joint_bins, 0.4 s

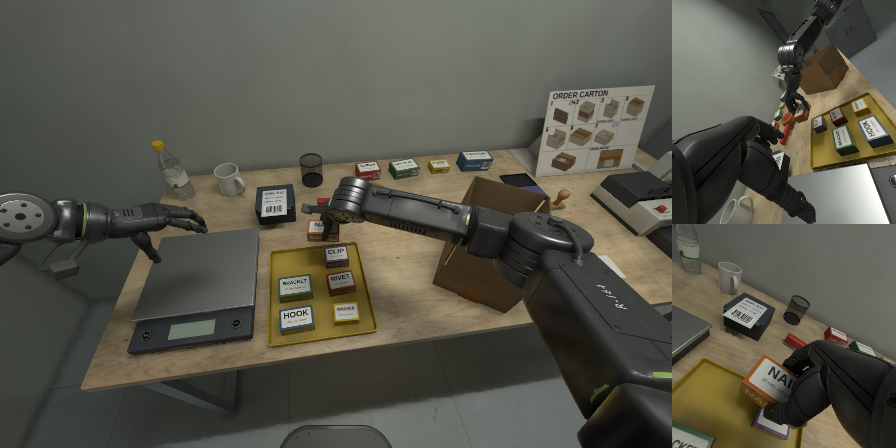R joints 69 20 -85 89 44 -64 79, 563 31 1026, -10 26 -96, 99 3 -10, 39, tips 12 12 105, 18 64 105, 3 64 105, -10 64 102, -23 62 92. L joints -12 80 9 116 113 -48 -44, 439 301 1131, 15 -21 -97, -56 79 -26, 81, tips 13 10 103, 18 -89 104, 3 -90 105, -10 -90 102, -23 -88 86. Torso joints 870. Base. Head 0 49. Camera 133 2 1538, 66 0 -75, 0 -100 0

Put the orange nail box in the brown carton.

138 166 139 151 143 119 125 78 128 128 128 128 128 128 128 128 128 128 128 128 128 128 128 128 128 127 127 128 128 127 255 128 128 128 128 128 128 128 128 128 128 128 128 128 128 128 129 128 128 128 128 128
